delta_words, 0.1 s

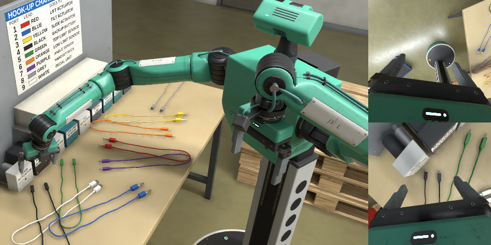R -457 1043 1210, -24 95 19, 81 9 58, 110. L 198 564 705, 0 100 0, -60 0 80, 110. Base. Camera 1968, 4 56 83, 100 -8 0

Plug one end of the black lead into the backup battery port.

R right 8 up 2 away 5 tipaway 3 cw 5 tipright 1 L right 0 tipaway 0 B500500500
